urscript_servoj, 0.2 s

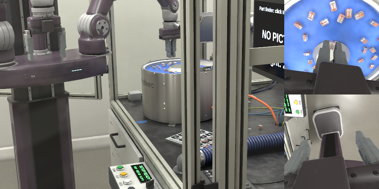R joints -19 1 4 121 0 54 19, 335 -93 403, 0 0 -100, 0 -100 0, 94. L joints 103 28 20 90 0 43 69, -36 603 265, 0 0 -100, 13 99 0, 12. Torso joints 779. Base. Camera 1789 -535 673, -85 46 -27, 48 88 -4
servoj([-0.3291, 0.0199, 0.0703, 2.1041, -0.0002, 0.9478, 0.3291]) # right
rq_move(0) # right
servoj([1.7990, 0.4823, 0.3414, 1.5718, 0.0036, 0.7442, 1.2128]) # left
rq_move(223) # left
set_torso([0.779])
set_base([0.000, 0.000, 0.0000])

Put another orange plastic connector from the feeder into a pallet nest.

servoj([1.7147, 0.3932, 0.3501, 1.6483, 0.0040, 0.7495, 1.2532]) # left
rq_move(231) # left
set_base([0.000, 0.000, -0.0003])
